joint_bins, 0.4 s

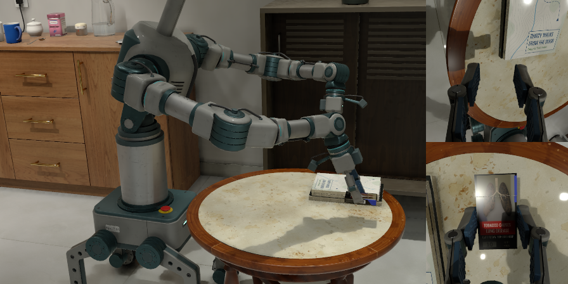R joints 101 21 -88 73 -122 69 -123, 733 -92 543, 38 1 -92, 1 -100 0, 45. L joints 89 47 -63 92 89 -82 40, 614 211 600, 1 -38 -93, 3 -92 38, 40. Torso joints 63. Base. Camera 873 -1620 1246, -33 88 -33, 94 33 -5

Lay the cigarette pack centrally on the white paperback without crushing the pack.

128 96 123 129 119 142 158 116 128 128 128 128 128 128 128 107 128 128 128 128
